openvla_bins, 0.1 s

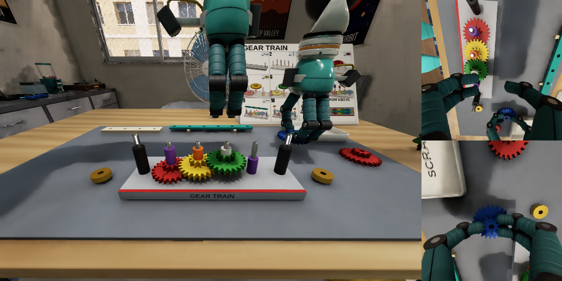R 183 -11 310, 0 90 43, 0 43 -90, 19, tips 0 -21 129, 12 15 131, -12 16 131. L 19 -46 230, 0 90 44, 0 -44 90, 39, tips 0 29 129, 12 -28 131, -12 -28 131. Base. Head 0 26. Camera 170, 0 -90 -44

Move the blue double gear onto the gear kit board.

128 128 128 128 128 128 9 128 128 128 128 128 128 128 128 128 129 131 121 128 128 128 80 128 128 128 128 128 128 128 128 128 128 128 128 128 128
